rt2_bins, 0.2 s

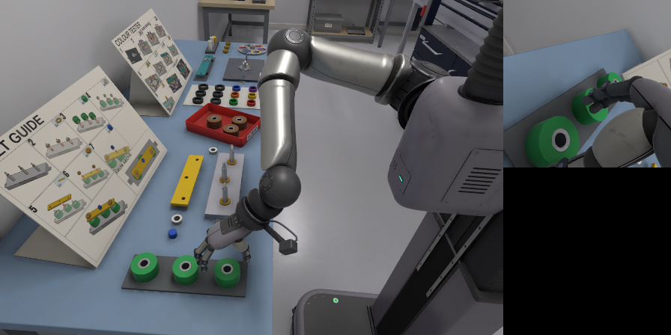R 439 126 866, 0 0 -100, 96 27 0, 69, tips 12 -1 105, 20 80 105, 6 80 105, -8 34 56. Base. Camera 374 466 1396, 5 -77 -64, -100 -9 3

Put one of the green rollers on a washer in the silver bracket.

0 128 128 127 128 128 128 39 128 128 128 128 128 128 128 128 128 128 128 128 128 128 128
